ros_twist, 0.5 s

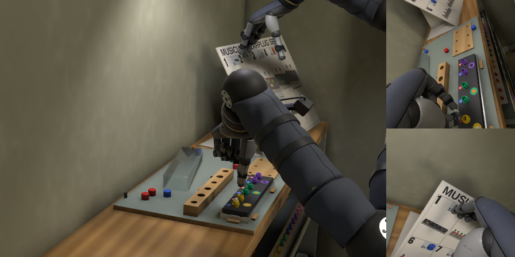R 550 46 259, 0 0 -100, 100 0 0, 96, tips 15 -12 123, 21 106 124, 4 106 125, -13 107 122, -28 104 102. L 336 390 76, 4 -4 -100, -69 72 -5, 0, tips 15 -38 124, 17 -55 125, 7 -44 67, -10 -41 60, -21 -40 54. Camera -274 1198 446, 65 -71 -27, -74 -68 3

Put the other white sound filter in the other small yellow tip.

right_twist: {linear: {x: 0.000, y: 0.000, z: 0.000}, angular: {x: 0.00, y: 0.00, z: 0.00}}
right_gripper: {position: 0.096}
right_thumb: {thumb_x: 0.000, thumb_y: 0.000, thumb_z: 0.000}
right_index: {index_x: 0.000, index_y: 0.000, index_z: 0.000}
right_middle: {middle_x: 0.000, middle_y: 0.000, middle_z: 0.000}
right_ring: {ring_x: 0.000, ring_y: 0.000, ring_z: 0.000}
right_little: {little_x: 0.000, little_y: 0.000, little_z: 0.000}
left_twist: {linear: {x: -0.009, y: 0.006, z: -0.024}, angular: {x: 0.00, y: 0.00, z: 0.00}}
left_gripper: {position: 0.000}
left_thumb: {thumb_x: 0.000, thumb_y: 0.000, thumb_z: 0.000}
left_index: {index_x: 0.000, index_y: 0.000, index_z: 0.000}
left_middle: {middle_x: 0.000, middle_y: 0.000, middle_z: 0.000}
left_ring: {ring_x: 0.000, ring_y: -0.002, ring_z: -0.002}
left_little: {little_x: 0.000, little_y: 0.000, little_z: 0.000}
